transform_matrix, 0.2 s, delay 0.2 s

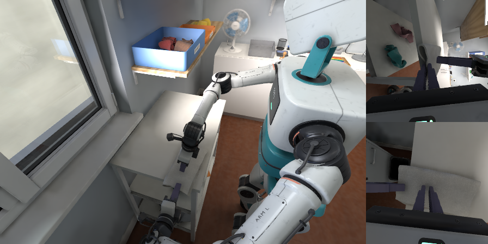R 438 115 817, 18 1 -98, 1 -100 0, 12. L 431 203 788, 9 -95 -31, 0 -31 95, 7. Base. Camera 254 578 1545, 27 -70 -66, -94 -34 -2
right matrix: 0.983 0.010 0.181 0.438 0.009 -1.000 0.006 0.115 0.181 -0.004 -0.983 0.817; gripper: 0.012
left matrix: 0.995 0.001 0.095 0.431 0.090 -0.308 -0.947 0.203 0.029 0.951 -0.307 0.788; gripper: 0.007
base: 0.000 0.000 0.000

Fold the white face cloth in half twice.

right matrix: 0.973 0.020 0.232 0.438 0.019 -1.000 0.007 0.064 0.232 -0.002 -0.973 0.865; gripper: 0.035
left matrix: 0.996 0.004 0.095 0.431 0.089 -0.367 -0.926 0.201 0.031 0.930 -0.366 0.802
